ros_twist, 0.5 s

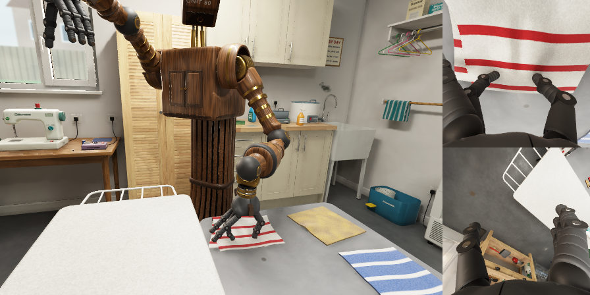R 676 14 1335, 0 0 -100, 0 100 0, 126, tips 0 -75 145, 23 74 147, 0 74 147, -23 74 147. L 417 435 759, 0 -1 -100, -64 77 -1, 58, tips 0 38 145, 23 -103 129, 0 -37 146, -23 -102 129. Camera 1038 668 1220, -86 -45 -24, -47 88 3

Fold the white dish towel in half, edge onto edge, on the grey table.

right_twist: {linear: {x: 0.000, y: 0.000, z: 0.000}, angular: {x: 0.00, y: 0.00, z: 0.00}}
right_gripper: {position: 0.126}
right_thumb: {thumb_x: 0.000, thumb_y: 0.000, thumb_z: 0.000}
right_index: {index_x: 0.000, index_y: 0.000, index_z: 0.000}
right_middle: {middle_x: 0.000, middle_y: 0.000, middle_z: 0.000}
right_ring: {ring_x: 0.000, ring_y: 0.000, ring_z: 0.000}
left_twist: {linear: {x: 0.022, y: 0.090, z: 0.000}, angular: {x: 0.00, y: 0.01, z: 0.15}}
left_gripper: {position: 0.057}
left_thumb: {thumb_x: 0.000, thumb_y: 0.000, thumb_z: 0.000}
left_index: {index_x: 0.000, index_y: 0.000, index_z: 0.000}
left_middle: {middle_x: 0.000, middle_y: 0.000, middle_z: 0.000}
left_ring: {ring_x: 0.000, ring_y: 0.000, ring_z: 0.000}
